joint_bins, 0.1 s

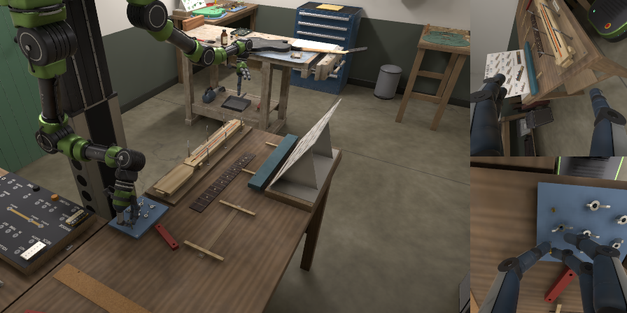R joints -4 -23 119 -40 -91 -99, 328 -275 905, 0 -1 -100, -17 99 -1, 8, tips 0 -5 144, 12 31 147, -12 8 144. L joints 80 46 46 7 -112 -127, 262 714 1049, 47 -71 -52, -47 30 -83, 126, tips 0 75 145, 12 -74 147, -12 -74 147. Torso joints 744. Base. Camera 1050 -846 1787, -38 73 -57, 88 48 2

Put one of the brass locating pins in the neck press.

128 128 130 128 126 127 0 128 128 128 128 128 128 128 128 128 128 128 128 128 128 128 255 128 128 128 128 128 128 128 128 128 128 128 128 128
